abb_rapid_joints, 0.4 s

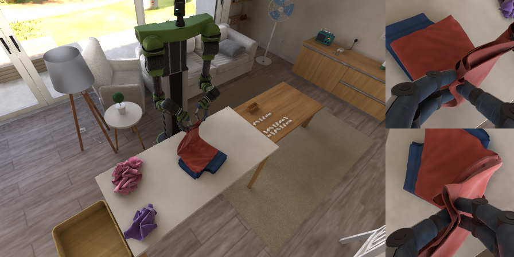R joints 9 -6 140 43 -87 139, 460 -190 1046, 30 21 -93, -63 -69 -36, 0, tips 0 -2 144, 12 14 145, -12 13 146. L joints -20 -14 136 54 -78 90, 413 -50 1032, 52 -43 -74, -35 -90 27, 0, tips 0 16 143, 12 0 145, -12 1 146. Torso joints 656. Base. Camera 1282 -689 2140, -56 36 -75, 50 87 5
T_ROB_R: MoveAbsJ [8.5,-6.2,140.0,43.1,-87.2,139.5], vmax, fine, tool0;
T_ROB_R: g_MoveTo 0.0;
T_ROB_R: Set_thumb [0.0,-1.5,143.7];
T_ROB_R: Set_index [11.5,14.0,144.9];
T_ROB_R: Set_middle [-11.5,13.4,145.7];
T_ROB_L: MoveAbsJ [-20.2,-14.2,135.7,54.3,-77.7,89.5], vmax, fine, tool0;
T_ROB_L: g_MoveTo 0.0;
T_ROB_L: Set_thumb [0.0,15.8,143.3];
T_ROB_L: Set_index [11.5,-0.2,145.2];
T_ROB_L: Set_middle [-11.5,1.4,145.5];
Set_torso [656.3];
Set_base [0.0,0.0,0.0];

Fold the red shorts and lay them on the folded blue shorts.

T_ROB_R: MoveAbsJ [5.1,-0.3,133.4,41.6,-88.4,139.6], vmax, fine, tool0;
T_ROB_R: g_MoveTo 0.2;
T_ROB_R: Set_thumb [0.0,25.3,123.6];
T_ROB_R: Set_index [11.5,-8.6,134.4];
T_ROB_R: Set_middle [-11.5,-10.1,134.2];
T_ROB_L: MoveAbsJ [-18.6,-14.3,133.6,53.5,-72.8,87.5], vmax, fine, tool0;
T_ROB_L: Set_thumb [0.0,-13.1,127.1];
T_ROB_L: Set_index [11.5,21.5,131.6];
T_ROB_L: Set_middle [-11.5,24.7,130.3];
Set_base [-0.1,0.1,0.0];
